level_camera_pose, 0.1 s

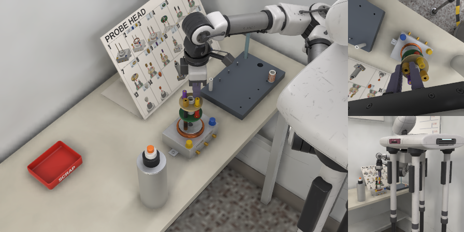R 49 1069 1022, 0 100 0, 2 0 -100, 17. Base. Camera 1258, -1 76 65, 100 1 0
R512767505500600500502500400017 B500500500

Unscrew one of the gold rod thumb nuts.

R512767506500600500506500400032
